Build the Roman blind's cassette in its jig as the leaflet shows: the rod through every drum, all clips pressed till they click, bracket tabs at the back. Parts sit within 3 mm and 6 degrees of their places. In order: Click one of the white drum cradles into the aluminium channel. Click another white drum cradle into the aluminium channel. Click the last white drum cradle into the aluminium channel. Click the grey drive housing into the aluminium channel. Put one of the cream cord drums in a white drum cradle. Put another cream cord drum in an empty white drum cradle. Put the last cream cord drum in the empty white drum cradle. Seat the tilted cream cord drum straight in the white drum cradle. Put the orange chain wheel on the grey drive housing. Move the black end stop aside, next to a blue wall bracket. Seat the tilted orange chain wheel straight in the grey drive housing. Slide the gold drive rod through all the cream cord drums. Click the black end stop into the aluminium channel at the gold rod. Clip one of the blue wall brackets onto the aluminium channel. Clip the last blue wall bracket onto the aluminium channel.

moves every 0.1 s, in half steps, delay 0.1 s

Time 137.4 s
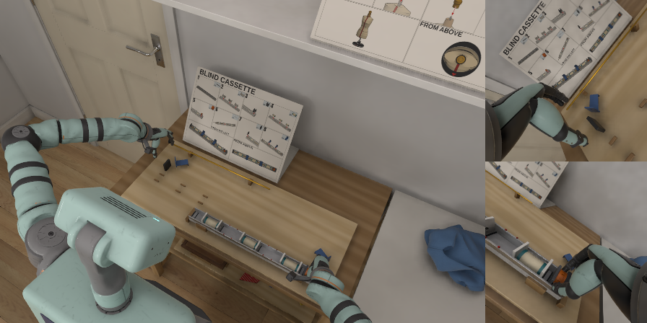C551 R545763364478597513550500587014t513519604i513554605m506538553e562687274 L429752477500600499442499419060t513497605i518424605m504424605e357684420

R499492498t500498500i500504500 L541534588502482499500t500488500i500511500m500512500
R499476498t500493500i500510500m500500502 L526530559503488501500t500488500i500512500m500511500
R497460499t500494500i500510500m500499506 L512524528t500496500i500510500m500505500
R491452508499500498500t500497500i500506500m500498506 L501516509t500497500i500505500m500504500
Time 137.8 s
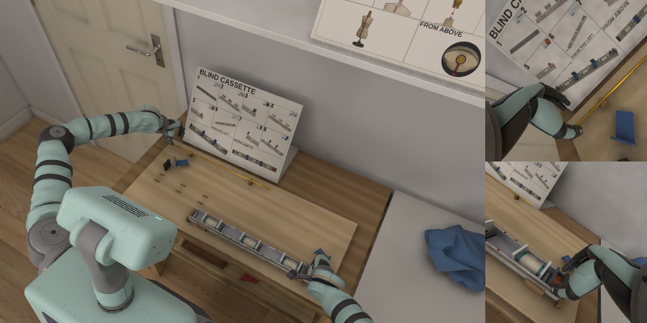C551 R546759364478597513550500587023t513515604i513563605m506537555e561684273 L436760491499600498449498414036t512485605i518436605m504437605e370691426

R480454526m500499506 L497510502503498498500t500501500i500501500m499500500
R463474566497498495500m500500504 Lt500495499i500503499m500502499
R447494602496498493500e526548622 Lt500499500i500501500m500501500
R438500614496500493500 Lt500496500i500503500
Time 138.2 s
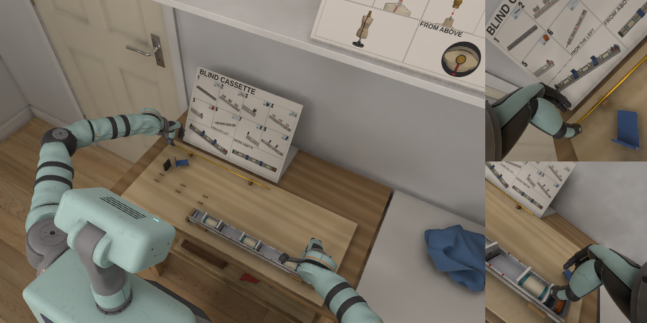C551 R540753375480597511549500587023t513514604i513565605m506536561e563686280 L435761491500600500450500414032t513483604i518439605m503439605e370692426

R435496613497500490500 Lt501490498i500507499m500504499
R433496610497500490500m500500501 L498494497500500500500t500497500i500502500m500501500
R435498609497502490500 Lt500502500i500498500
R439498609498500492500 L498496497m500498501
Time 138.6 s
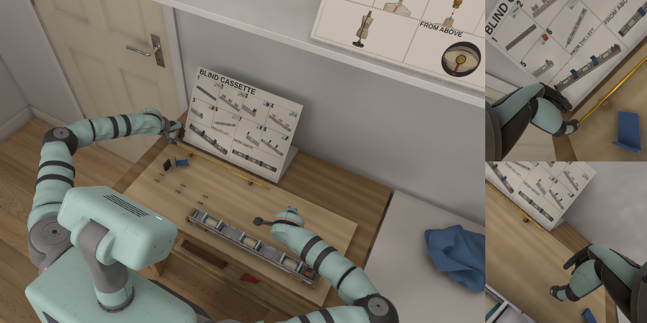C551 R526753400486599507549501587023t513514604i513565605m505536562e563695311 L436761492500600499450500414023t513478604i518443605m503441605e370692426

R441498612498500492500e440512626
R440496615499500491500
R439492616498500489500
R439488613498500492500
